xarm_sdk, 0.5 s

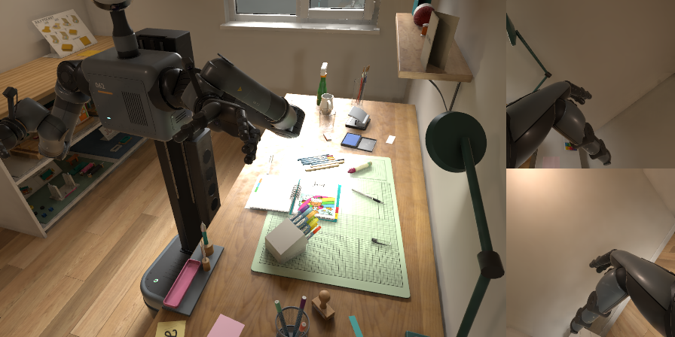R 528 -53 468, 63 77 -9, 77 -63 -6, 96, tips 17 -13 122, 29 106 123, 6 107 125, -18 107 121. L 411 499 578, 99 15 -1, 15 -99 -3, 96, tips 17 13 122, 29 -106 123, 6 -107 125, -18 -107 121. Base. Camera 813 770 863, -72 -36 -59, -41 91 -5
right.set_servo_cartesian([527.5, -52.7, 467.8, -144.0, -83.7, 14.8])
right.set_gripper_position(850)
right.move_thumb(16.8, -12.6, 122.0)
right.move_index(29.1, 106.0, 123.5)
right.move_middle(5.6, 106.9, 124.6)
right.move_ring(-18.0, 106.8, 121.1)
left.set_servo_cartesian([411.3, 499.0, 578.0, -111.8, -87.9, -59.5])
left.set_gripper_position(850)
left.move_thumb(16.8, 12.6, 122.0)
left.move_index(29.1, -106.0, 123.5)
left.move_middle(5.6, -106.9, 124.6)
left.move_ring(-18.0, -107.0, 121.0)
base.move(0.0, 0.0, 0.0)

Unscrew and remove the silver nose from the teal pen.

right.set_servo_cartesian([526.2, -50.5, 468.0, -144.3, -83.7, 15.0])
left.set_servo_cartesian([408.9, 500.3, 578.2, -110.8, -87.9, -60.6])
base.move(-13.7, -1.7, 14.4)
